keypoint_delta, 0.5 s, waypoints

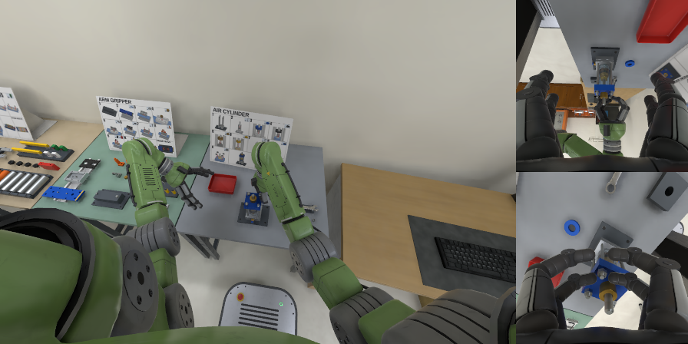R 25 691 385, -1 100 1, 37 1 -93, 14, tips 18 -15 130, 18 15 131, -18 16 131, -18 -15 130. L -216 639 378, 64 76 -10, 15 0 99, 126, tips 18 74 147, 18 -74 147, -18 -74 147, -18 74 147. Base. Camera 840, 0 81 59, 100 0 0

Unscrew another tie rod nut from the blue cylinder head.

R501500497509500500492499496t500501500i500500500m500500500r500500500 L500500500 B500500500
